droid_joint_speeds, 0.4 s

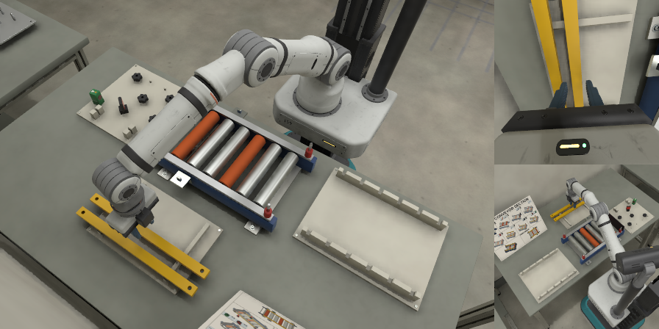R joints 10 53 56 0 72 78, 752 -125 895, 0 0 -100, -100 -2 0, 36. Torso joints 416. Base. Camera 911 269 1722, -46 -29 -84, -56 83 2

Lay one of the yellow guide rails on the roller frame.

[0.00, 0.02, 0.05, -0.01, -0.07, 0.00, 0.68, 0.000, 0.000, 0.000, 0.000]
